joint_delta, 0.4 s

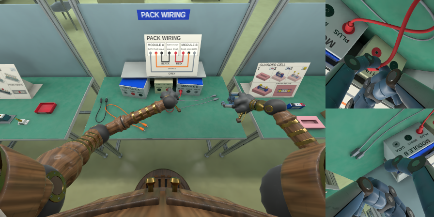R joints 104 60 -103 120 65 -49 -10, 616 -446 205, 65 31 -70, 63 29 72, 0, tips 0 35 115, 25 0 179, 0 -8 139, -25 0 179. L joints 28 38 -88 102 -3 -78 62, 731 -56 126, 73 -6 -68, -67 9 -73, 0, tips 0 -34 115, 11 0 178, 0 8 140, -12 0 178. Torso joints 497. Base. Head 0 56. Camera 106 -3 879, 56 0 -83, 0 -100 0

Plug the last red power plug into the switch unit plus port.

R501500500502500500500500t500499506i500500500m500492488r500499500 L446510562443525474537500t500500507i487500492m500507488r512500493 B500500500
